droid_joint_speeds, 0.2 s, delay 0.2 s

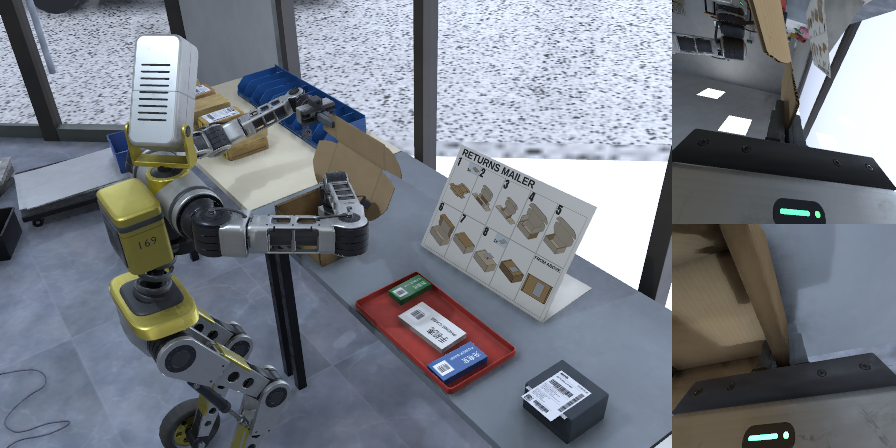R joints 85 39 -96 105 -92 84 -113, 407 -137 831, -7 0 -100, 0 -100 0, 13. L joints 67 29 -41 54 137 -80 106, 579 113 1067, 0 -100 -1, 100 0 -1, 2. Torso joints 346. Base. Camera -350 -1436 1948, 42 71 -57, 83 -55 -7

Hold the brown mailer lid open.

[0.00, 0.00, 0.00, 0.00, 0.00, 0.00, 0.00, 0.91, -0.19, 0.07, 0.17, 0.30, -0.10, 0.08, -0.60, 1.00, 0.000, 0.000, 0.000, 0.00]
